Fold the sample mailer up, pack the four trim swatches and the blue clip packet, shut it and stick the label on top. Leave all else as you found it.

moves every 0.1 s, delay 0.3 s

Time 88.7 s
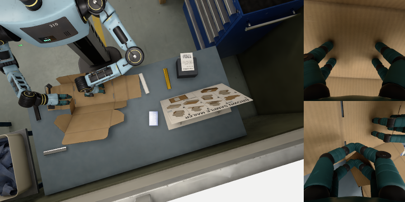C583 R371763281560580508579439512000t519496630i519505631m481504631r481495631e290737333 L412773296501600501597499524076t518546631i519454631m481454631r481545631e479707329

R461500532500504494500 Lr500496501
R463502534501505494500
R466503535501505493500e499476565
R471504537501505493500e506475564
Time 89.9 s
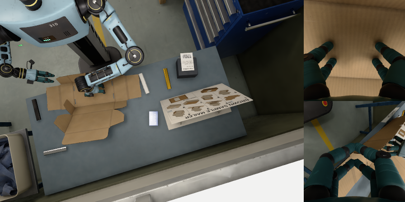C583 R344767317577564495564423497000t519496630i519505631m481504631r481495631e297717393 L411773296500600501597499524076t518546631i519454631m481455631r481546631e479707330

R524499490e514512496
R515497483500500500500
R509496479501498501500 Lr500498501
R507496478501496503500
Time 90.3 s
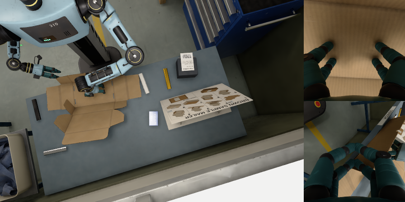C583 R353768320578562491562421495000t519496630i519505631m481504631r481495631e310717398 L412773296500600501597499524076t518546631i519454631m481454631r481545631e479707329

R507496478501495505500
R509496479500494506500 Lr500499501
R511496480500492507500
R513496481500491507500e482523463
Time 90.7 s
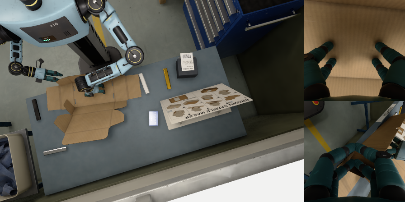C583 R356766313577564495564423496000t519496630i519505631m481504631r481495631e307724391 L412773296500600501597499524076t518546631i519454631m481454631r481545631e479707330

R515497482500491508500
R516497483500491508500 Lm500491499
R517497484500492508500
R518497484499493507500
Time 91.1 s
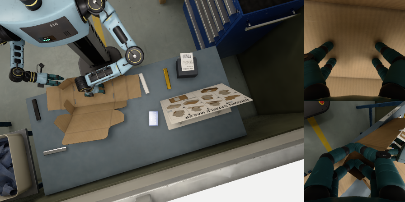C583 R360765308571570502570429503000t519496630i519505631m481504631r481495631e302732380 L411773296500600501597499524076t518546631i519454631m481454631r481545631e479707330

R518497484499495506500 Lr500499501
R517497484499496506500
R517497484499497505500
R517498484499497505500
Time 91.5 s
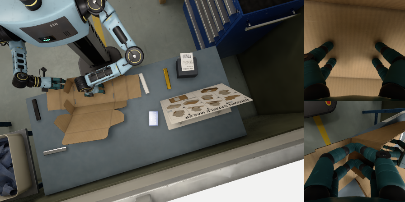C583 R366765303564576507576435509000t519496630i519505631m481504631r481495631e301739367 L411773296501600501597499524076t518546631i519454631m481454631r481545631e479707329

R517500485500498504500
R519501488500499504500 Lr500500501
R520501495500500503500 Lm500490500
R518501501499501503500e503503489
